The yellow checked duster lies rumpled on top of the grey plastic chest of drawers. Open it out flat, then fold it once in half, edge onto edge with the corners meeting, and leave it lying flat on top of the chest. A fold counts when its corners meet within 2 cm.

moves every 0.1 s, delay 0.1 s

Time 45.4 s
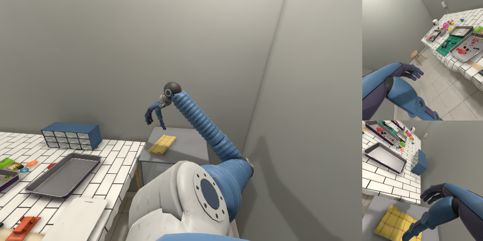C526 R469596432500600501415500553096t515486643i523598642m506597642r489598638e572619374 L317561264500600500600500493116t515527639i523389642m506389642r490388637e364573159

R501498499
hold
R501498499
hold
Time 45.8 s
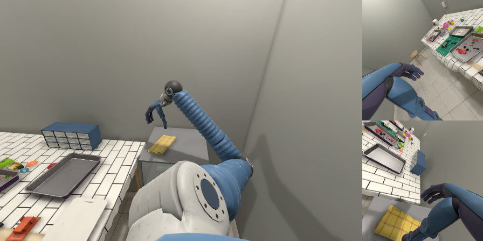C526 R470595432500600500415500553099t515484641i523598642m506598642r489599638e572619374 L317561264500600500600500493116t515527639i523389642m506389642r490388637e364573159

hold
hold
hold
hold
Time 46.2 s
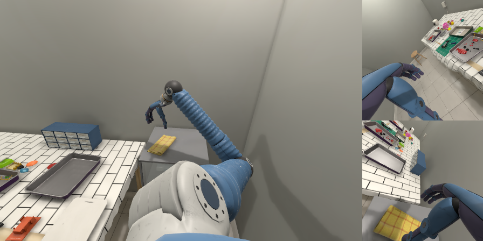C526 R470595432500600500415500553099t515484641i523598642m506598642r489599638e572619374 L317561264500600500600500493116t515527639i523389642m506389642r490388637e364573159

hold
hold
hold
hold
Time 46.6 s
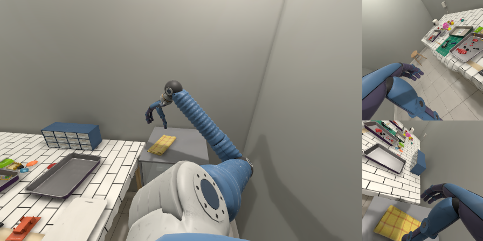C526 R470595432500600500415500553099t515484641i523598642m506598642r489599638e572619374 L317561264500600500600500493116t515527639i523389642m506389642r490388637e364573159

done
